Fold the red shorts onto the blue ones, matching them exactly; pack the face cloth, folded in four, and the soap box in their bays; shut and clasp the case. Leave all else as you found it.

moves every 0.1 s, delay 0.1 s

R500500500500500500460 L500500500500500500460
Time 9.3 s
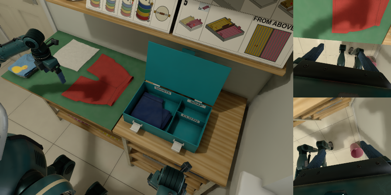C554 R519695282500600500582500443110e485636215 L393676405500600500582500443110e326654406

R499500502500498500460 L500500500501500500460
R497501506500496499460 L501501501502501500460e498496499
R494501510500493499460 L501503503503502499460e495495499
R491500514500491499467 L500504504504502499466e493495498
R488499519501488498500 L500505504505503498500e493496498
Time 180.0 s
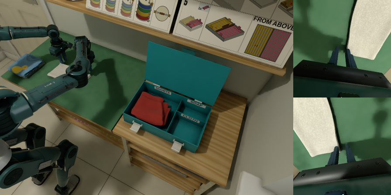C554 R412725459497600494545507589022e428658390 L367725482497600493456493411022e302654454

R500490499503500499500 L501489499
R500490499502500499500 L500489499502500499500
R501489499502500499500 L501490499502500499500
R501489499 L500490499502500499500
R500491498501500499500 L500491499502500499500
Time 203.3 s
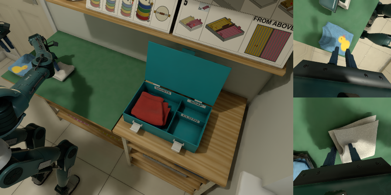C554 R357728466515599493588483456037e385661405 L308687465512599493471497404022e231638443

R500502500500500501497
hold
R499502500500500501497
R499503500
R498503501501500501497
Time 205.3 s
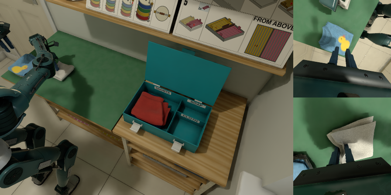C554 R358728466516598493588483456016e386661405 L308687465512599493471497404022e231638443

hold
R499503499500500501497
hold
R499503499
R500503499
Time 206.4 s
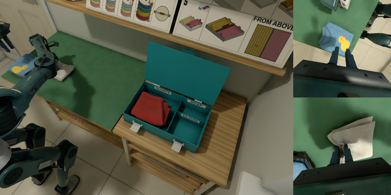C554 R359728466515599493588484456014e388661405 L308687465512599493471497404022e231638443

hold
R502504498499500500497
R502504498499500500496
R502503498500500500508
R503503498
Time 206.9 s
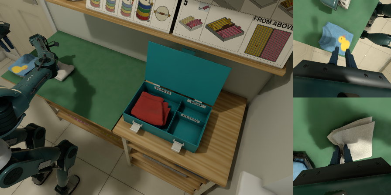C554 R359728465515599493589484456012e389661405 L308687465512599493471497404022e231638443

hold
R503504498499501500500
R503504498
R503503498
R504503498
hold
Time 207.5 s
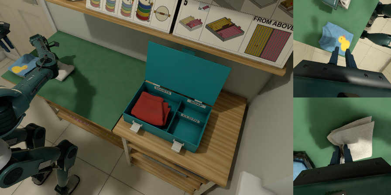C554 R359728465514599494588484456012e390662405 L308687465512599493471497404022e231638443

R504503498
hold
R504504498
hold
R503503498
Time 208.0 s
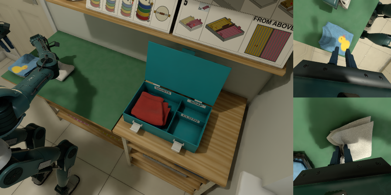C554 R360728465514599494589485456012e391662405 L308687465512599493471497404022e231638443

hold
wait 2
R502498499
R503495499
R503497499499500500500
R501499499499500500500
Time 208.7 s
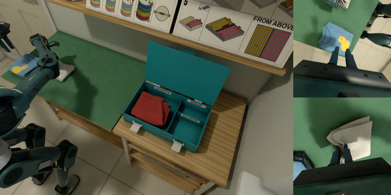C554 R360726465514599493588484456012e391661405 L308688465512599493471497404022e231638443

hold
hold
R500500501500500500515
R498499501500500500514
R497498502
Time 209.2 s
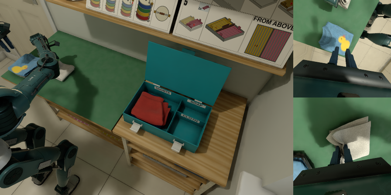C554 R360726465514599492588484456012e391661405 L308687465512599493471497404022e231638443

R495497503501500500500
R493497504502500501500
R492498505502500503500
R491499505502500504500
R490500505502500504500
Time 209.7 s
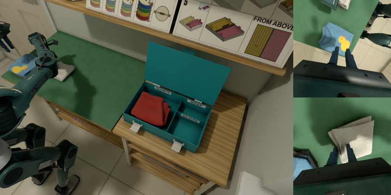C554 R357725466513599494589486456026e389660405 L308687465512599493471497404022e231638443

R491500505502500504500
R491500505502500504500
R491498504502500505500
R492496503502500505500
R495495502502500504500
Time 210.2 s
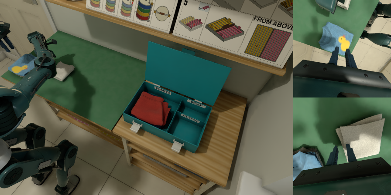C554 R352724469504600498589496456026e388661405 L308688465512599493471497404022e231638443

R498494501
R501493500501500501500
R504492499
R505492498
R504492498
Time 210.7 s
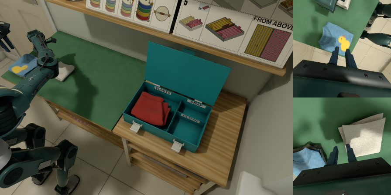C554 R352721469501600500590499456026e392660405 L308688465512599493471497404022e231638443

R503492498
R503492498
R503493498
R503494499
R502495499
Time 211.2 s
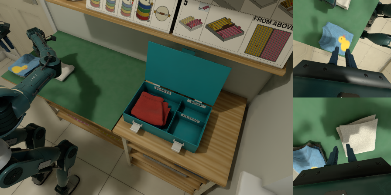C554 R354717468501600500590499456026e395659405 L308688465512599493471497404022e231638443

R501497499
R501499499
hold
hold
hold
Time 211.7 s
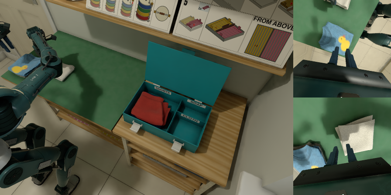C554 R354715467501600500590499456026e396659405 L308688465512599493471497404022e231638443

R503500498500500501516
R507500497501500502500
R512500495501500503500e520501495
R515501494501500503500
R519501492502500504500
R521501491503500505500
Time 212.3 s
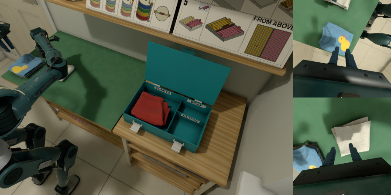C554 R360716465497600502590504456042e406660402 L308688465512599493471497404022e231638443

R524501490502500505500
R524501490502500505500
R523501490502500505500
R522503489502500505500
R519507490502500505500
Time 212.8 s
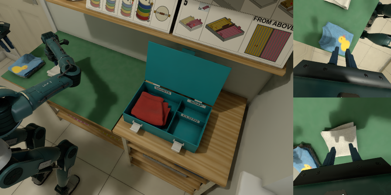C554 R372716460488599506589514456042e422664393 L308687465513599493471497404022e231638443

R516511491503500505500
R512514493502500504500
R509514496501500503500e509505490
R505512498e504503495
R502510499e500503497
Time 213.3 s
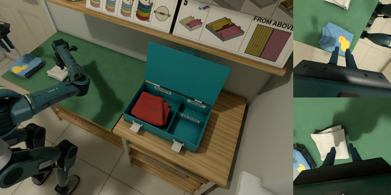C554 R379722456480598510587522457042e428668386 L308688465512599493471497404022e231638443

R500506500
hold
R500500500500500500500
hold
R500500500
R500501500
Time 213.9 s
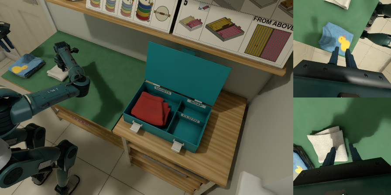C554 R379724456480598510587522457042e428668386 L308688465512599493471497404022e231638443

R499503500
R499504500
R499504501
R500503501
R499503501
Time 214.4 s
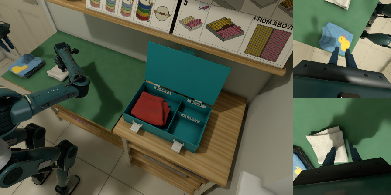C554 R379726457480598510587522457042e427669386 L308688465512599493471497404022e231638443

R499503500
R499503500
R499503500
R499504501
R499504501
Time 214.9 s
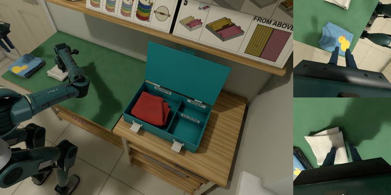C554 R378728457480598510587522457042e426670386 L308688465512599493471497404022e231638443

R499504500
R499503500
hold
R499502500
R499503500
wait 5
R499503500500500500497
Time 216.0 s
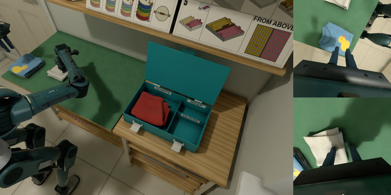C554 R378728457480598510587522457042e426670386 L308687465512599493471497404022e231638443

hold
R499503500500500500497
hold
R500503500500500500497
hold
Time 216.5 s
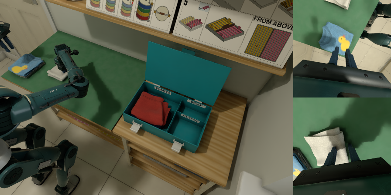C554 R378728457480597511587523457034e426671386 L308688465512599493471497404022e231638443

R502503499499500500497
hold
R502503499499500499497
hold
R502503499499500499497
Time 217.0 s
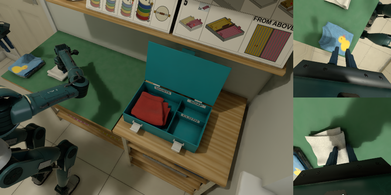C554 R377728457479597511587523457029e426671386 L308687465512599493471497404022e231638443

R502504499
R503504499499500499497
hold
R503505498499501499497
hold
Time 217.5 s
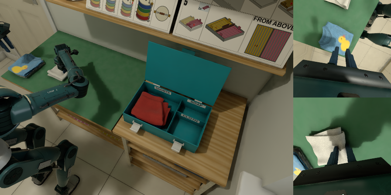C554 R377728458479597511587524458024e426671386 L308687465512599493471497404022e231638443

R503505498499500499497
hold
R504505498499500498497
hold
R504505498499501499497
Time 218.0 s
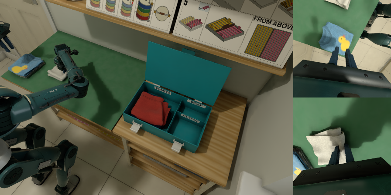C554 R377728458479597511587524458018e426671386 L308688465512599493471497404022e231638443

hold
hold
R503505498
R503505499498500498500
hold
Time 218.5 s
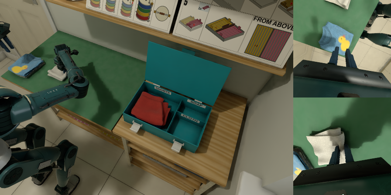C554 R377728458479597511587524457016e426671386 L308688465512599493471497404022e231638443

R502505499499500499497
R502505499499500499496
R502505499499500499508
R502505499499500499497
hold
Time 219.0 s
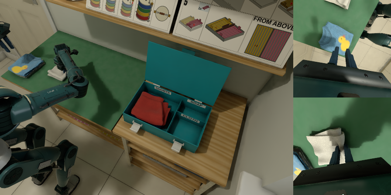C554 R377728458479597511587524457014e425671386 L308687465512599493471497404022e231638443

R501504499
hold
R501504500
hold
hold
R500504500
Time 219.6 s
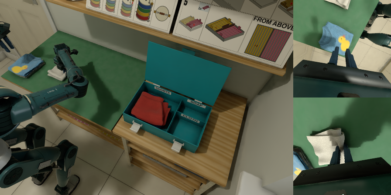C554 R376728458479597510587523457013e425671387 L308687465512599493471497404022e231638443

hold
R500504500
R499504500
R499503501
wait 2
R498503501
hold
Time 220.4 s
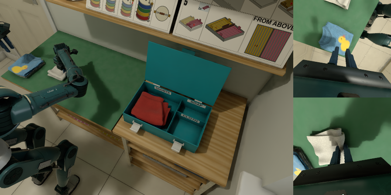C554 R376728458480597510587523457012e424670387 L308687465512599493471497404022e231638443

R498503501
R498503501
hold
R497502501
hold
R497503502500500500500
hold
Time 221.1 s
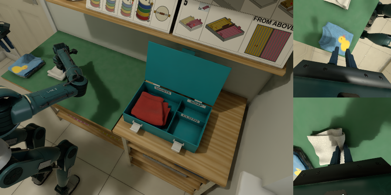C554 R376728458480597510588522457012e424670388 L308687465512599493471497404022e231638443

hold
hold
R498503500500500500494
R498503500500500500494
R498503500500500501495
R498504500500500501495
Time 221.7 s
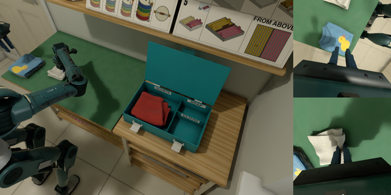C554 R376728458481598510588522457009e424670388 L308687465512599493471497404022e231638443

hold
hold
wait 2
R499499500499500500500
R498496499
R497492499499500499500
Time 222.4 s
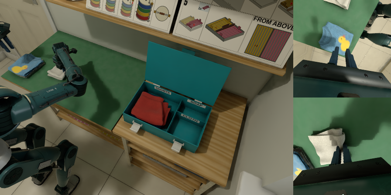C554 R375727458480598510588522457008e424670388 L308688465512599493471497404022e231638443

R498486499499501498500
R498481499498501497500
R498478499498500497500
R499477498498500497500
R500477496498500496500
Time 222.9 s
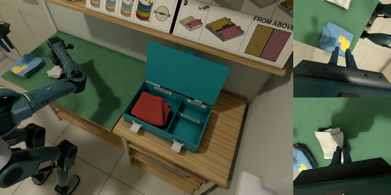C554 R374717458485599507588517456008e424665391 L308687465512599493471497404022e231638443

R501477494497500496500
R501477494497500496500
R501480494498500496500
R501484495498500496500
R502488496
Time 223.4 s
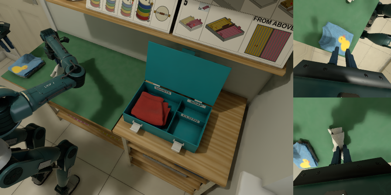C554 R375706455492600504589509455008e424659393 L308687465512599493471497404022e231638443

R501491498499500498500
hold
hold
R500500500
hold
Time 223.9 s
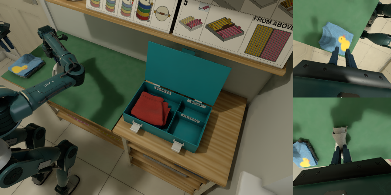C554 R375704454494600503589507455008e424658393 L308688465512599493471497404022e231638443

hold
hold
hold
hold
R503498497 L504500502501500499540
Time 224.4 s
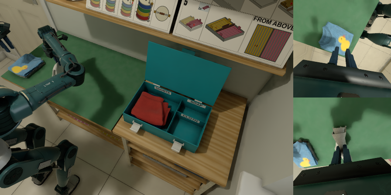C554 R375704454494600503589507455008e424658393 L308688465512599493471497404022e231638443

R507495493500500499500 L510500504501500497540
R511491490500500498500e512493493 L517499507501501496540
R513489487e514491492 L523499509502502494540
R515486484500500498500 L528500512503503492536
R517484481500500497500 L531500515503503491500
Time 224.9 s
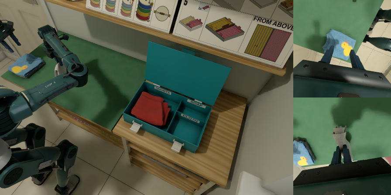C554 R381699449496600504589505456008e430655389 L318687469521598496469503405059e236639447

R519483480500500497500 L532500515503503491500
R520484480499500497500 L532499515503503491500
R519484480499500497500 L532500514503503491500
R519485479500500497500 L532500514504503491500
R520487479500500497500e517489481 L532501515504503491500e516502507
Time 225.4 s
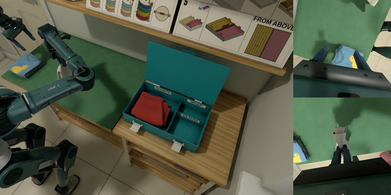C554 R390691439500600504590502456008e438652383 L333687477535594499465512407077e243641451

R521488480500500498500e518482480 L531502515503503491500
R523490480500500498500e519484476 L529504515503503491500
R525493480e518491474 L528505514503504491500
R525493479501500499500 L528504514503504492500
R525494479 L527506514503503492500e517507505
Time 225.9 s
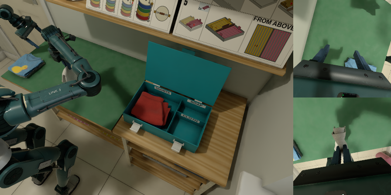C554 R403685427503600506590500456008e449645367 L350690485550587501461524411077e254646455

R526492480 L527504514503503492500
R526492480500500499500 L526506513503503492500
R526494480 L527506514503504492500
R526494479501500499500 L528505515503504492500
R526495478501500499500 L528505515503503492500
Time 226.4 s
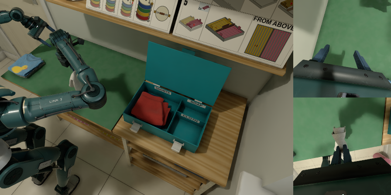C554 R416682418504600507590500456008e455644355 L363692492561579502460533415077e262649457

R526495478 L526505515503503492500
R523495481500500499500 L523505513503503493500
R519495484 L520505510503502494500
R514497488500500499500 L515503508502502495500
R510498492 L511502506501501496500
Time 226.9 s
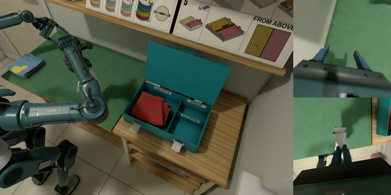C554 R428679407504600509590500456008e458643337 L376695499571570502460542419077e274656457

R505499496
L502500501
R500500500500500499500
R500500500 L500500500
hold
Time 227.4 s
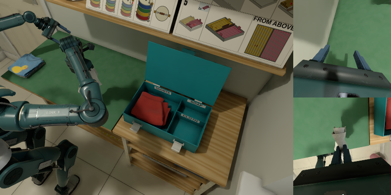C554 R430679406505599509590499456008e458643335 L378695500572569502461543419077e276656457

hold
B500499500
B500496500
B501493500
B501489500
